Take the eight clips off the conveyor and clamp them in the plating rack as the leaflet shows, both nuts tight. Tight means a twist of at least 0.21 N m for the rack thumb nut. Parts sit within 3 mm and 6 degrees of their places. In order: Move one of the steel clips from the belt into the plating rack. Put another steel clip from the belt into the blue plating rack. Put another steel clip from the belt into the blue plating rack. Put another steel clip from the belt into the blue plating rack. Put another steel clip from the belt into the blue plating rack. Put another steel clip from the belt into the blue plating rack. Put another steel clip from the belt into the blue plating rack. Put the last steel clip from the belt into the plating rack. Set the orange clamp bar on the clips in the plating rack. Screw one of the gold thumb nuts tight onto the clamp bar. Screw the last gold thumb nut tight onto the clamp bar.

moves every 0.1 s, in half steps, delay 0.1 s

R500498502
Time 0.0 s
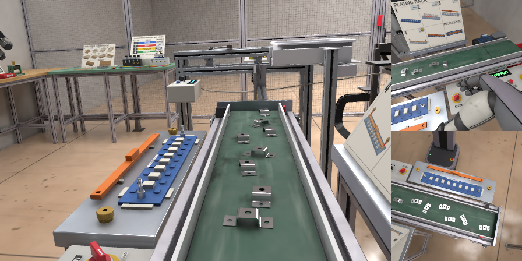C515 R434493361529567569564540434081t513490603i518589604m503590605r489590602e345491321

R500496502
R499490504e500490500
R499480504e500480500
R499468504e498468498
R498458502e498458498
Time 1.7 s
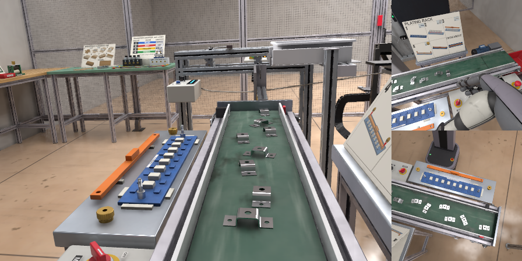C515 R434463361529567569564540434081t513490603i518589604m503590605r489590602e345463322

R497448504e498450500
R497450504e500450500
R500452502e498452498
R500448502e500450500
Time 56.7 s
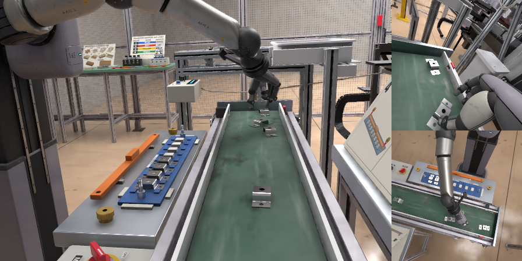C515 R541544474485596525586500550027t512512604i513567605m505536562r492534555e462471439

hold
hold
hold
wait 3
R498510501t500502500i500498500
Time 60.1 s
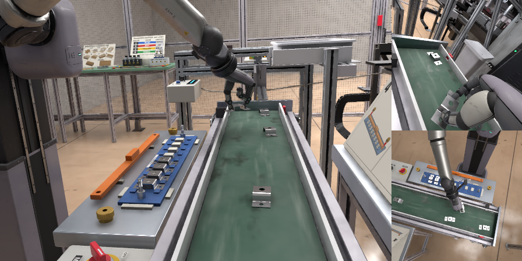C515 R522542467492596527596500528015t512520604i512558606m505537554r492534549e453454428

R380522466501530502500t501506499i501494499m500500501
R382530465501530502500t500508498i501492498r500501500
R384536466501530502500t501512497i502489497
R386538466498532501500t501513497i502487497m500500499
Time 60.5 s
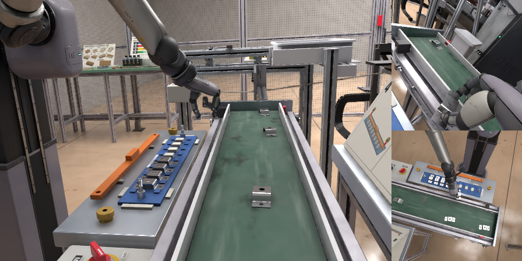C515 R501546460498596529600500509015t513520604i512558605m505537554r492535548e442447417

R389540469498532501500t501513497r500501499
R403552473498528501500e468550440
R423564478501524502500t501513497
R454562486501516502500
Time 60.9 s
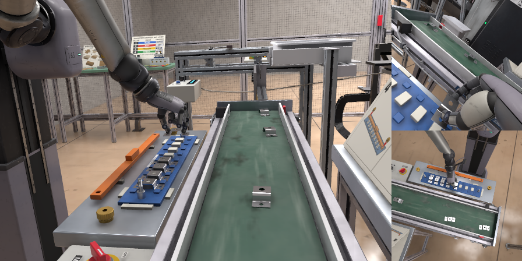C515 R483554454503596528599499490015t513520604i513558605m505537553r492536547e434452406

R479550493
R494528502
R499512502
Rt501512498i501488497
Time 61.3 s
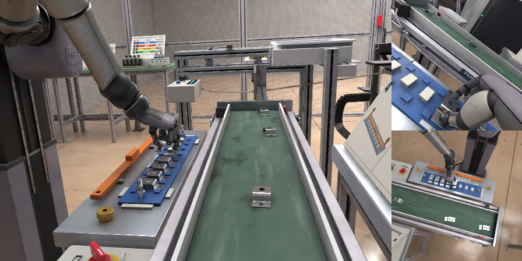C515 R478563453504596528599500484015t513520604i513558605m505537553r492536547e435462402

hold
Rt501511498i501489497
Rt501509498i502491498
R501506502500502500500t500507498i501493498
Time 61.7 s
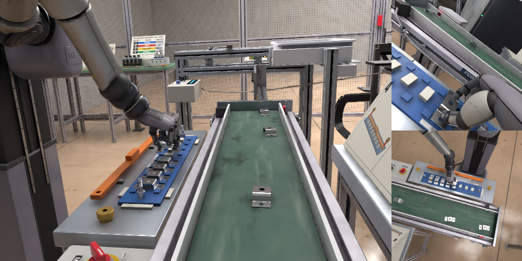C515 R478563453504596528599500485015t513520605i512558605m505537553r492536547e435462402

R500514500t500506499i501494499m500500501r500499501
R500518500t500505499i500495499m500500502r500499502
R500516500t501510498i501491498
R501512502t501512497i502488497m500500501r499500500
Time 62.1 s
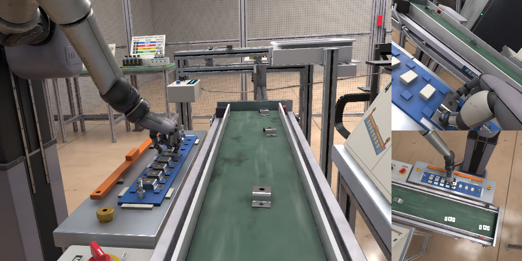C515 R478565452504596528599501484016t512520605i512558605m505537554r492536548e436464402

R501508502i502489497m500500499
R501506502i502488497
R501506502t501512497m500500498r500501499
Rt501513497i502487497
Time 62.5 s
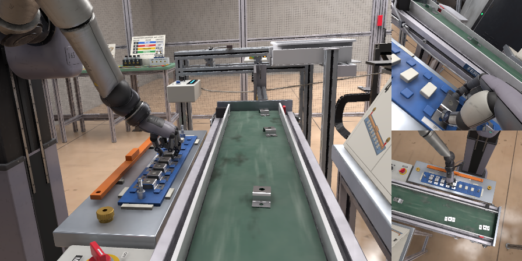C515 R479567452504596528599500484015t513520604i513558605m505537554r491536548e436466402

Rt501514497
hold
R499500502
hold
Rt500509498i500490498
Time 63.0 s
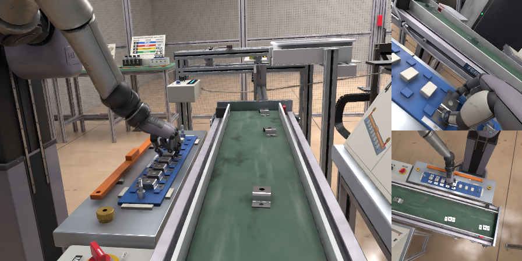C515 R479567452504596528599500484014t513521604i514558605m505537553r491537547e436466402

Rt500503499i500497499
Rt500499500i500501500
Rt500498500i501502500
Rt500497500i500503500
Rt500495500i500504500
Rt500492500i500508500m500499504r500498503
Rt500492500i500508500m500500505r500498505
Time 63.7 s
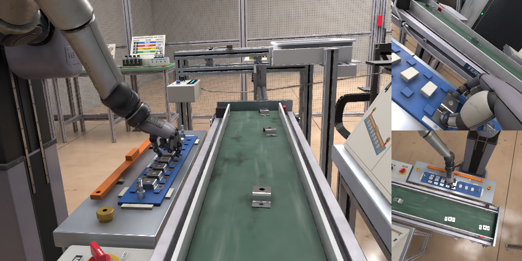C515 R479567452504596528599500484020t513517604i513562605m505537553r491537547e436466402

Rt500493500i499507500m500501506r500498506
Rt500495500m500500505r500499505
Rm500500504
Rt500501500m500499503
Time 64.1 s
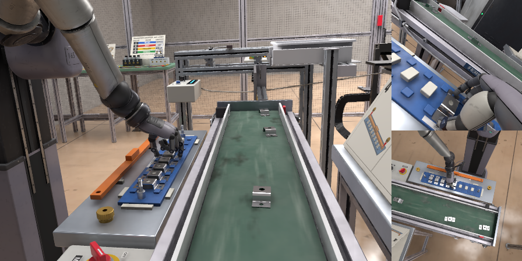C515 R479567453504596528599500484032t513509604i513569605m505537560r491534554e436466401

R501498502t500503500i499500499r500500501
R501488502m500500501
R500474500500502500500i500499500
R502450493500510500500i501498500
R508434483502518499500t500501500
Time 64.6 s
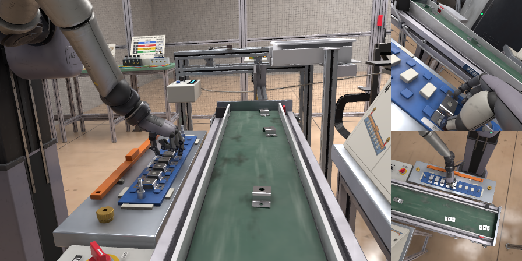C515 R479566452504596528599500483029t513511604i512569605m505537562r491534555e436465402

R518436462504530499500i500498500
R527448442504538499500
R534462428504542499500
R537468425505542496500
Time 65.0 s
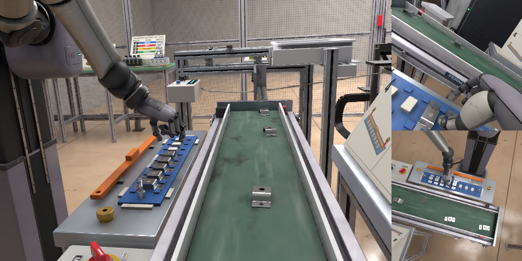C515 R482555446510595529595500468028t513512604i512567605m505537562r491534555e430456401

R538472423505544496500e472488489
R538472423505544496500
R536474423503544497500
R536474423503544497500
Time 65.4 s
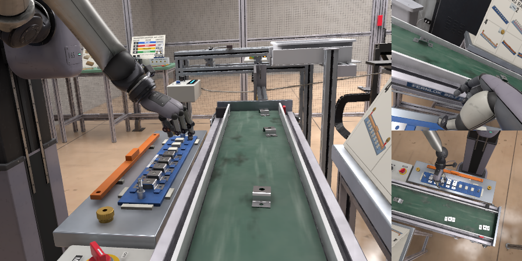C515 R489550432519594529583500444027t513512604i512567605m505537562r491534555e425452400

R538472423503544495500
R538472423503544495500
R538474423503544495500
R538476423503544495500
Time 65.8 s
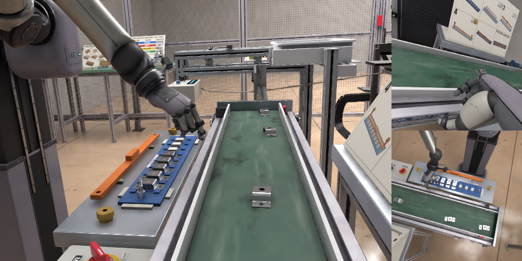C515 R496545417529593525564501423027t513512604i512567605m505537562r491534555e424450401

R538482423501544496500
R538484423501544496500e521506509
R540490422500544494500e525512507
R540494420500544494500
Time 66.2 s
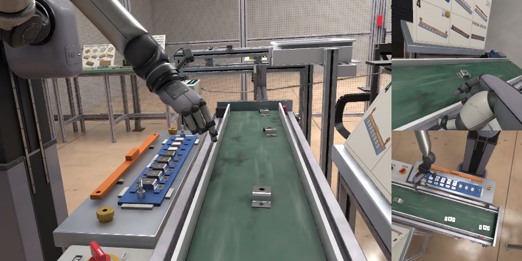C515 R503542403537591517541500409027t513512604i512567605m505537562r491534555e427449403

R540496420500542494500
R540498422500542494500
R538498423500544494500
R538500423498544494500
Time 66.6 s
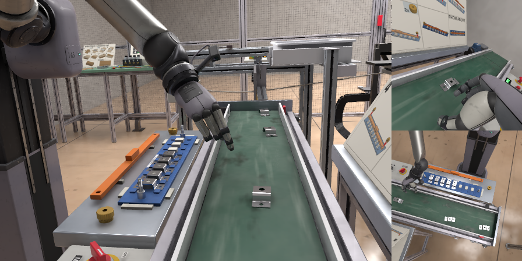C515 R511541387544590507515500401027t513512604i512567605m505537562r491534555e433452405

R540500422498544494500
R537504427498540494500
R531510441498532494500
R521518457499520496500
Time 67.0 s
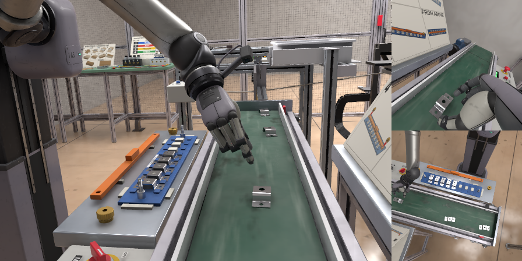C515 R518542372547588494487500401027t513512604i512567605m505537562r491534555e441459408

R510514476499510498500
R504506491
hold
hold
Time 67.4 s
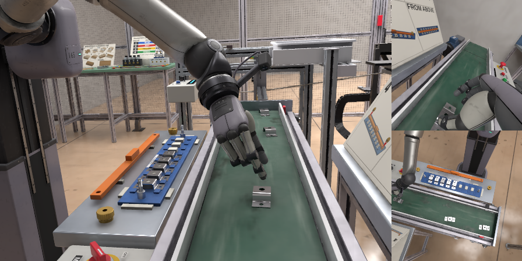C515 R522544366547588490478501402027t513512604i512567605m505537562r491534555e444465409

hold
R497510503t500502500i501498500
R495524505t500506500i501494500m500500499r500500499
R493540506t500502500i500498500m500500501r501500500
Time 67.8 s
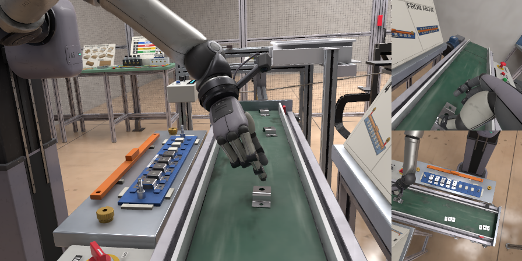C515 R521546366547588490478500402026t513512604i513566605m505537562r491534555e445465409

R495546505498500499500t500506499i500494499m500500499r500500499
R497540505t500499500i500502500m500500501r500500501
R499528504
R499512502i500503501
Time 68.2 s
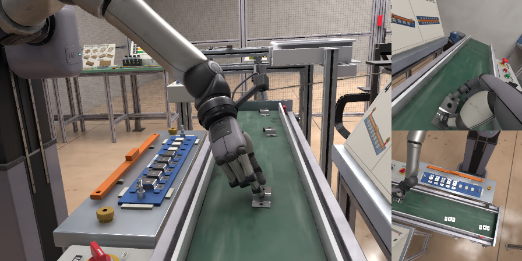C515 R521553367548587489478500402020t513516604i513562605m505537562r491534555e447470410

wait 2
Rt499499500
hold
Rt499504500i500496500
Rt499505500i500495500
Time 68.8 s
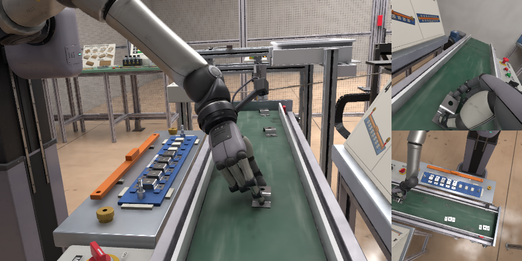C515 R521555367548587489478500402023t513515604i513564606m505537563r491534556e447471410

Ri499494500
Rt500504500i500496500
Ri500497499
R499500502t500506499i501493498m500500498r500500498
R499496502t500507498m500500497
